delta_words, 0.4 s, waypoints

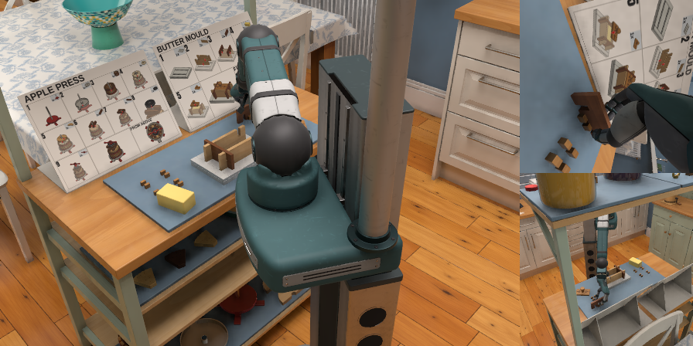R -69 908 1644, 40 83 39, -70 0 72, 30, tips 15 24 124, 21 69 126, 4 69 125. Base. Camera 961, -3 59 81, 100 4 0

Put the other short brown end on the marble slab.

R right 0 tipaway 0 close 11t500505500i500493500m500495500 B500500500
